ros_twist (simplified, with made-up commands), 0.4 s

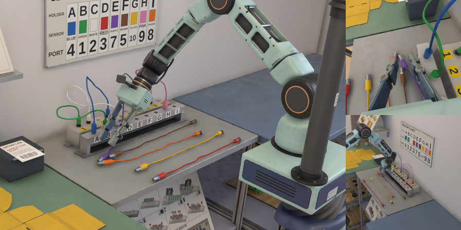R 574 188 71, -1 67 -74, 100 6 4, 31. Base. Camera -614 1305 855, 59 -70 -39, -74 -67 9

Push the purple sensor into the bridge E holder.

twist: {linear: {x: 0.001, y: 0.004, z: -0.019}, angular: {x: 0.10, y: 0.11, z: -0.10}}
gripper: {position: 0.031}
cmd_vel: {linear: {x: 0.000, y: 0.000}, angular: {z: 0.000}}
